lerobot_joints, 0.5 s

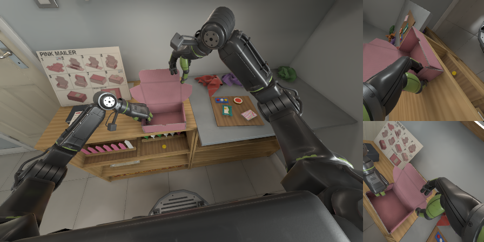R joints 73 27 -45 103 57 -90 35, 534 -60 271, 8 14 -99, 90 42 13, 46, tips 15 16 124, 24 78 125, 6 77 125, -10 40 66, -21 39 59. L joints 44 34 -41 93 72 -74 -57, 515 128 34, 27 4 -96, -1 100 3, 4, tips 14 -39 122, 24 -57 125, 6 -58 124, -10 -43 56, -22 -42 51. Torso joints 359. Base. Head -8 52. Camera 96 -11 541, 61 -9 -79, -14 -99 0
{"right_j1.pos": 73.3, "right_j2.pos": 26.7, "right_j3.pos": -45.1, "right_j4.pos": 102.6, "right_j5.pos": 56.9, "right_j6.pos": -89.6, "right_j7.pos": 34.6, "right_grip.pos": 48, "right_thumb_x.pos": 14.7, "right_thumb_y.pos": 16.2, "right_thumb_z.pos": 124.0, "right_index_x.pos": 23.8, "right_index_y.pos": 77.6, "right_index_z.pos": 125.3, "right_middle_x.pos": 6.3, "right_middle_y.pos": 77.3, "right_middle_z.pos": 124.9, "right_ring_x.pos": -9.8, "right_ring_y.pos": 39.9, "right_ring_z.pos": 65.9, "right_little_x.pos": -21.2, "right_little_y.pos": 39.1, "right_little_z.pos": 59.5, "left_j1.pos": 44.5, "left_j2.pos": 34.0, "left_j3.pos": -41.5, "left_j4.pos": 93.5, "left_j5.pos": 72.2, "left_j6.pos": -74.2, "left_j7.pos": -57.0, "left_grip.pos": 4, "left_thumb_x.pos": 14.1, "left_thumb_y.pos": -38.9, "left_thumb_z.pos": 122.5, "left_index_x.pos": 23.9, "left_index_y.pos": -57.0, "left_index_z.pos": 124.7, "left_middle_x.pos": 5.8, "left_middle_y.pos": -58.1, "left_middle_z.pos": 124.3, "left_ring_x.pos": -9.8, "left_ring_y.pos": -43.2, "left_ring_z.pos": 55.7, "left_little_x.pos": -22.2, "left_little_y.pos": -42.0, "left_little_z.pos": 50.8, "t1.pos": 359.3, "forward.pos": 0.0, "left.pos": 0.0, "turn_left.pos": 0.0, "pan.pos": -8.1, "tilt.pos": 51.9}

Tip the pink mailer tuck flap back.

{"right_j1.pos": 80.4, "right_j2.pos": 18.0, "right_j3.pos": -46.3, "right_j4.pos": 88.4, "right_j5.pos": 48.9, "right_j6.pos": -94.0, "right_j7.pos": 49.6, "right_grip.pos": 49, "right_thumb_x.pos": 14.8, "right_thumb_y.pos": 16.4, "right_thumb_z.pos": 124.0, "right_index_x.pos": 23.8, "right_index_y.pos": 77.5, "right_index_z.pos": 125.3, "right_middle_x.pos": 6.3, "right_middle_y.pos": 77.4, "right_middle_z.pos": 124.9, "right_ring_x.pos": -9.9, "right_ring_y.pos": 39.9, "right_ring_z.pos": 65.9, "right_little_x.pos": -20.9, "right_little_y.pos": 39.0, "right_little_z.pos": 59.5, "left_j1.pos": 44.3, "left_j2.pos": 33.8, "left_j3.pos": -41.7, "left_j4.pos": 92.6, "left_j5.pos": 72.3, "left_j6.pos": -74.2, "left_j7.pos": -57.5, "left_grip.pos": 0, "left_thumb_x.pos": 17.1, "left_thumb_y.pos": -65.8, "left_thumb_z.pos": 108.6, "left_index_x.pos": 20.8, "left_index_y.pos": -45.0, "left_index_z.pos": 120.3, "left_middle_x.pos": 5.4, "left_middle_y.pos": -49.0, "left_middle_z.pos": 120.3, "left_ring_x.pos": -9.9, "left_ring_y.pos": -42.6, "left_ring_z.pos": 55.9, "left_little_x.pos": -21.8, "left_little_y.pos": -42.1, "left_little_z.pos": 50.9, "t1.pos": 359.1, "forward.pos": 0.0, "left.pos": 0.0, "turn_left.pos": 0.0, "pan.pos": -8.1, "tilt.pos": 51.9}
